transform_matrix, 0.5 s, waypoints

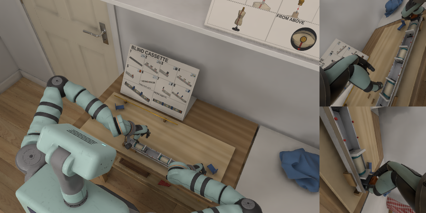R 439 -286 63, 0 -55 -84, 100 0 0, 4, tips 12 28 103, 13 51 104, 5 38 53. L 441 27 139, 1 0 -100, -91 42 -1, 22, tips 12 -15 104, 13 -64 105, 6 -36 62. Base. Camera -39 -340 1128, 54 31 -78, 50 -87 0
right matrix: 0.003 1.000 0.003 0.439 0.838 -0.001 -0.545 -0.286 -0.545 0.005 -0.838 0.063; gripper: 0.004; thumb: 0.012 0.028 0.103; index: 0.013 0.051 0.104; middle: 0.005 0.038 0.053
left matrix: -0.423 -0.906 0.006 0.441 -0.906 0.423 -0.003 0.027 0.000 -0.006 -1.000 0.139; gripper: 0.022; thumb: 0.012 -0.015 0.104; index: 0.013 -0.064 0.105; middle: 0.006 -0.036 0.062
base: 0.000 0.000 0.000

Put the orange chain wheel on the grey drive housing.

right matrix: 0.000 1.000 -0.001 0.439 0.837 -0.001 -0.547 -0.285 -0.547 -0.001 -0.837 0.058; gripper: 0.006; thumb: 0.012 0.026 0.103; index: 0.013 0.053 0.104
left matrix: -0.347 -0.938 0.005 0.449 -0.938 0.347 0.000 0.082 -0.001 -0.005 -1.000 0.134; gripper: 0.031; thumb: 0.013 -0.009 0.104; index: 0.013 -0.069 0.105; middle: 0.006 -0.036 0.061
